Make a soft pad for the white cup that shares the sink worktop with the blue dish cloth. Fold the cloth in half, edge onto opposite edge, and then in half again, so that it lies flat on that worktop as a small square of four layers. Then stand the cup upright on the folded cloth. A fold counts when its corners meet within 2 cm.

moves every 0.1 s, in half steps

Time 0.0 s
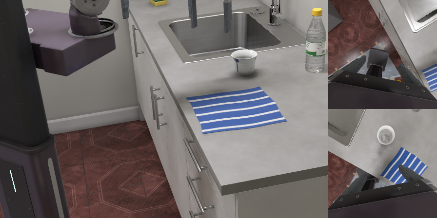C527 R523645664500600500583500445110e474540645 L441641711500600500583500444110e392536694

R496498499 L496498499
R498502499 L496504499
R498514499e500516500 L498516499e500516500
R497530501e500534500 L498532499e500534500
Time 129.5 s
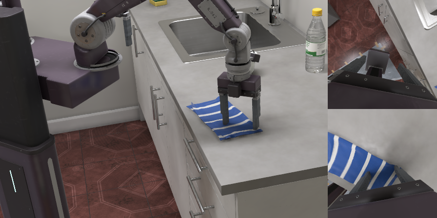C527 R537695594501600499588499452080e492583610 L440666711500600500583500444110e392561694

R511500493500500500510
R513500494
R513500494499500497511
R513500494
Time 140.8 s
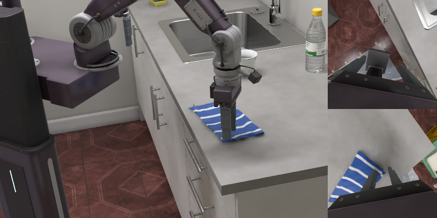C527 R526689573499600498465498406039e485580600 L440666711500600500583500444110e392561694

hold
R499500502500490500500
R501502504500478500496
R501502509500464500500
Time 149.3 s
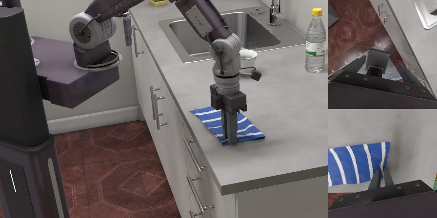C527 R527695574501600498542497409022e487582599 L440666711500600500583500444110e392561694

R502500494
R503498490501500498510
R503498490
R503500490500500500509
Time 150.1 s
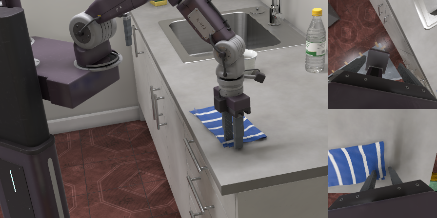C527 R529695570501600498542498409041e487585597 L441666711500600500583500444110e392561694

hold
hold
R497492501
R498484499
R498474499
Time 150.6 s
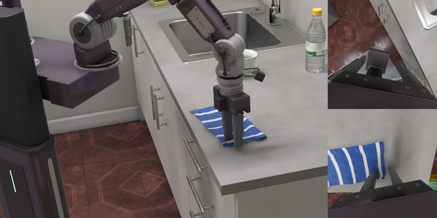C527 R529694570501600498542498409041e486584597 L440666711500600500583500444110e392561694

R499468502
R499470502
R497478501
hold
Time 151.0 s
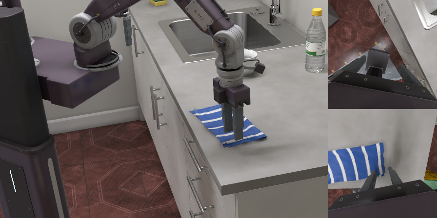C527 R529688570501600498542498409041e485581599 L440666711500600500583500444110e392561694

hold
hold
R494496511500500500496
R490494524500500500485
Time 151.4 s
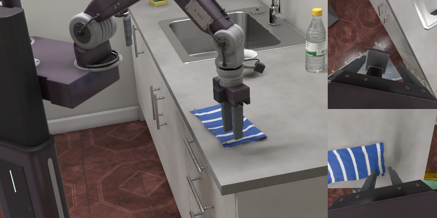C527 R529687571501600498542498409037e484580599 L441666711500600500583500444110e392561694

R483492545
R474490565502500501483
R468488586
R464488598502502501491
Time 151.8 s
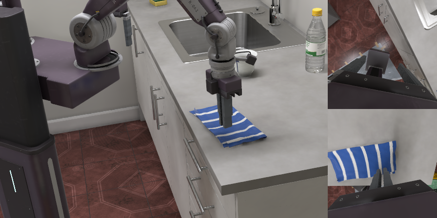C527 R524686583501600498542498409009e482574606 L440666711500600500583500444110e392561694

R460490603
R456496601503500503500
R455502599
R454506594
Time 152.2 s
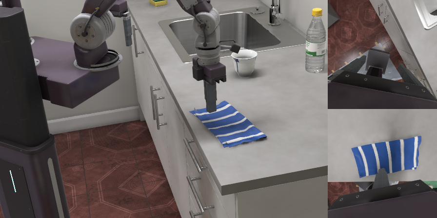C527 R516685604500600499541499409000e478567616 L440666711500600500583500444110e392561694

R459510581
R465516562
R471526543
R478530529
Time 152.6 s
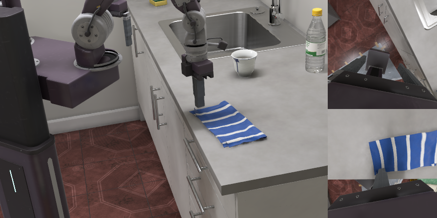C527 R509688617500600499541499409000e477565623 L440666711500600500583500444110e392561694

R484526516
R489518509
R492510504
hold
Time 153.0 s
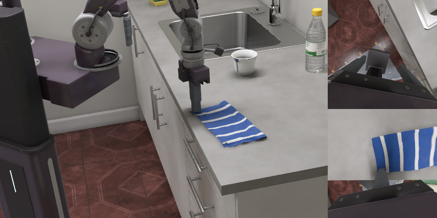C527 R506693620500600500541500409000e480567624 L441666711500600500583500444110e392561694

hold
hold
R499500502
R499504502
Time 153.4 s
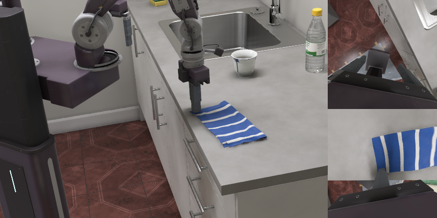C527 R506694620500600500541500409000e480567624 L441666711500600500583500444110e392561694

R497506501
R496506499
R496508499
R497508501
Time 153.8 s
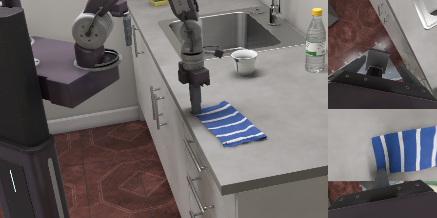C527 R506695620500600500541500409000e481568623 L440666711500600500583500444110e392561694

R498498499
R498498499
hold
hold
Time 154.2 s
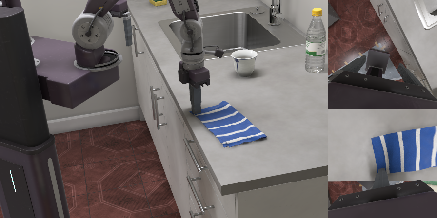C527 R506695620500600500541500409000e481568623 L441666711500600500583500444110e392561694

hold
hold
R497492501501498498510
R499482502501498498518
R507472504
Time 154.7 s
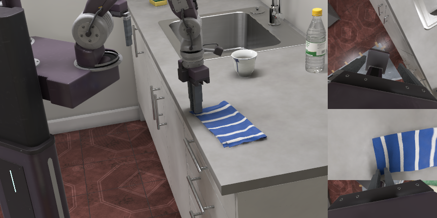C527 R506693620501600500542500409018e480567624 L441666711500600500583500444110e392561694

R519468506500500500518
R536472512
R546482515500500500505
R538490512
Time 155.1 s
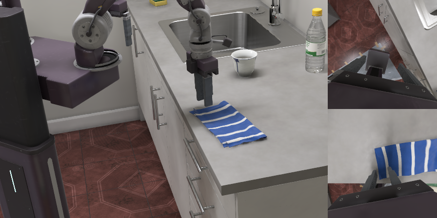C527 R514688623500600500542500409038e479566625 L440666711500600500583500444110e392561694

R525494506
R510496503
hold
hold
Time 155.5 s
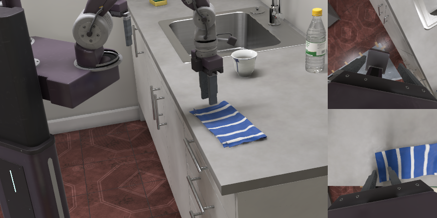C527 R517687623500600500542500409038e480567626 L441666711500600500583500444110e392561694

hold
R498498499
hold
R498498499500502500500
R498498499500510500500
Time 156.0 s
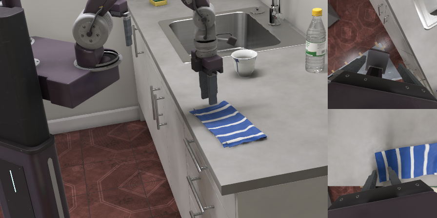C527 R517687623501600500541500409038e480567626 L441666711500600500583500444110e392561694

R496498501500520500493
R492500499500536500500
R490500499500550500488
R490500497500558500500
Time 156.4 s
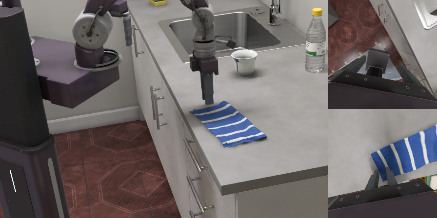C527 R516688623500600500518500402026e480566626 L441666711500600500583500444110e392561694

R490500497499560502494
R488502498499562502500
R488502498500562500495
R490500499498562499500
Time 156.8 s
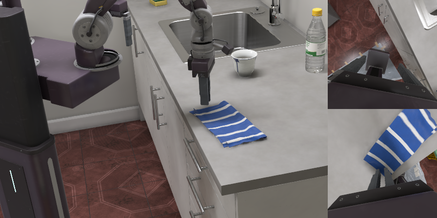C527 R513688622499600500468499405015e479566626 L441666711500600500583500444110e392561694

R490500499498560499495
R490500499499560502500
R488500498499562502497
R490500499500562500500
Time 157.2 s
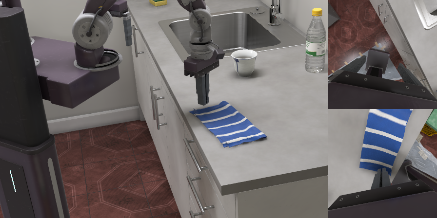C527 R512689622498600499430498428003e479566626 L441666711500600500583500444110e392561694

R490502499500560500495
R490502499500554500500
R492506499498544499500
R492512498498526499500
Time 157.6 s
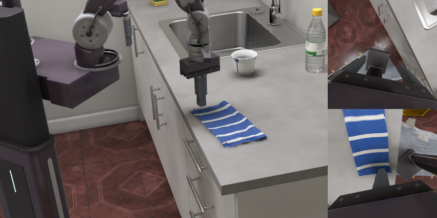C527 R510690622498600499410498457000e479566625 L441666711500600500583500444110e392561694

R492516498
R494510500
R497502501
hold
hold
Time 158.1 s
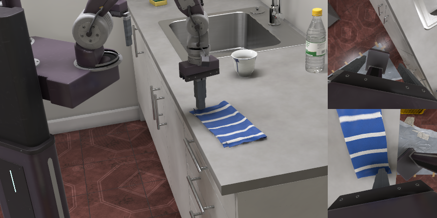C527 R510692621498600499409498459000e481568625 L441666711500600500583500444110e392561694

R498504499
R496508499
R496508499
R496506501
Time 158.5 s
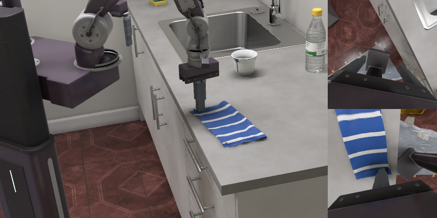C527 R509693621498600499409498459000e482568625 L441666711500600500583500444110e392561694

R496504501
hold
R498498499
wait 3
R497500501
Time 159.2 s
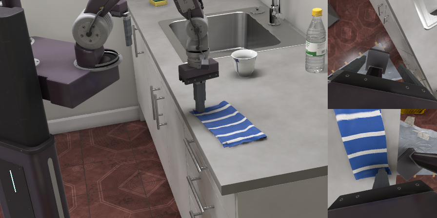C527 R509694621498600499409498459000e482569625 L441666711500600500583500444110e392561694

R497502501
hold
R498500499500498500510
R496500499500498500509
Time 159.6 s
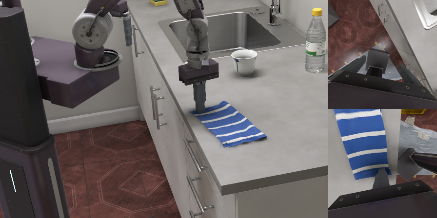C527 R509695621498600499409498458000e483569625 L441666711500600500583500444110e392561694

R494498498500500500514
R492498498
R490498497500500500512
R487498496
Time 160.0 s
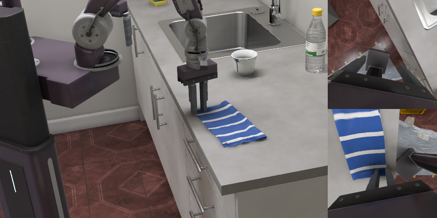C527 R508695621498600499409498458021e482569624 L441666711500600500583500444110e392561694

R489498496
hold
hold
hold
R498500499501500498500
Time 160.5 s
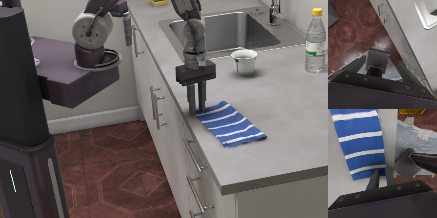C527 R507695620498600499409498458021e482568624 L441666711500600500583500444110e392561694

R498502499501502496500
R497504501501502496500
R497504501
R498504499501500498496
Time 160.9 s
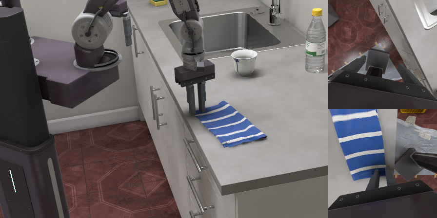C527 R507695620500600500409500459021e482568624 L440666711500600500583500444110e392561694

R499504502
R501502503500500500495
R503502503
hold
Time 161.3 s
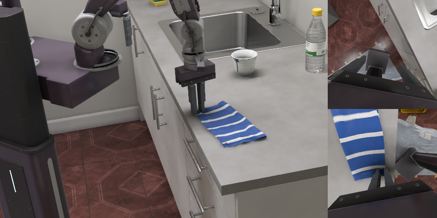C527 R507695620500600500409500459014e482568624 L440666711500600500583500444110e392561694

hold
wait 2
R497502501499500502504
R496502499
R496502499499500502508
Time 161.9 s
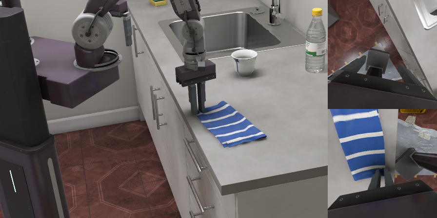C527 R507695620499600500409499459014e482569624 L441666711500600500583500444110e392561694

R494502498
R490502497499500502516
R489500496
R489500496500500500506
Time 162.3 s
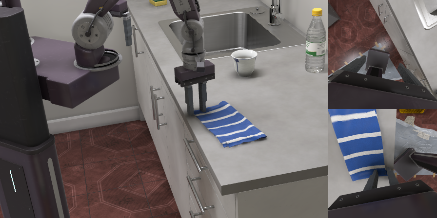C527 R506695620499600500409499459030e482568623 L441666711500600500583500444110e392561694

R490502499
R492502499
hold
hold
hold
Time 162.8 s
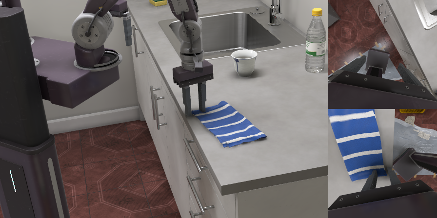C527 R505695619499600500409499459036e481568623 L440666711500600500583500444110e392561694

R498488499
R498478499499496502500
R500478500499482502500
R503482503500464500500
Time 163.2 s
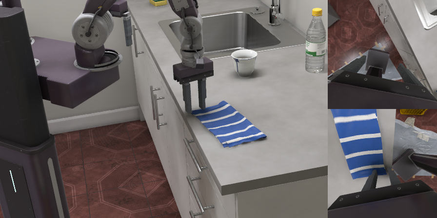C527 R505692619499600500411499454036e479566623 L441666711500600500583500444110e392561694

R507488504500450500500
R507492504500442500500
R508496502502438501500
R510496503502438501500
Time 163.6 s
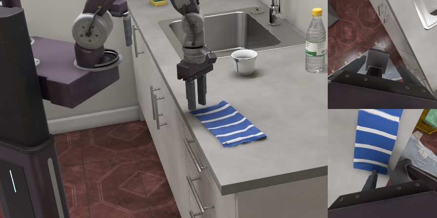C527 R507690620499600499432499427036e478566624 L441666711500600500583500444110e392561694

R510496503500438500500
R507496504500438500500
R507496504500440500500
R509496505500440500500
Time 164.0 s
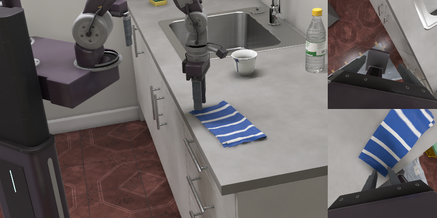C527 R509690621499600499476499403036e479566625 L441666711500600500583500444110e392561694

R509496505502438501500
R507496504502438501500
R508496502501438498500
R510496503501438498500
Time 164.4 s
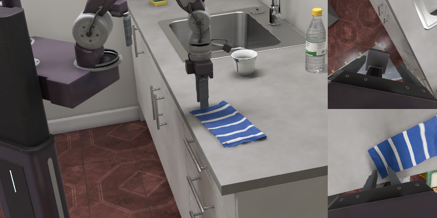C527 R512689622499600500521500402036e479566625 L441666711500600500583500444110e392561694

R509496505500438500500
R507496504500440500500
R507496504502440501500
R508494502502444501500
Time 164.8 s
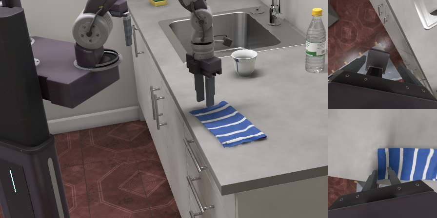C527 R514689623499600500561501421036e480567626 L441666711500600500583500444110e392561694

R506496502500456500500
R504498501501472498500
R501498503501486498500
hold
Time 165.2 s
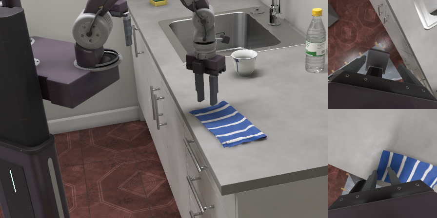C527 R515688623499600500578501437036e480567626 L441666711500600500583500444110e392561694

hold
R498498499500500500500
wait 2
R498500499500508500500
R499502497500520500500
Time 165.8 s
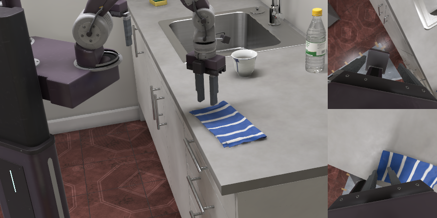C527 R515689623499600500576501435036e480567626 L441666711500600500583500444110e392561694

R499508496500534500500
R500510494498546499500
R502512494499554497500
R502512494501552498500
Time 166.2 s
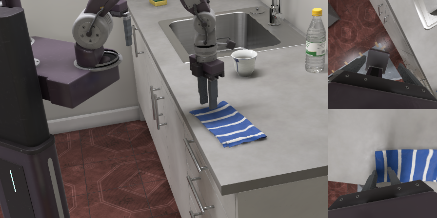C527 R516691622500600500550500413036e482568625 L441666711500600500583500444110e392561694

R499508496500540500500
R499504497500526500500
R498502499500514500500
hold
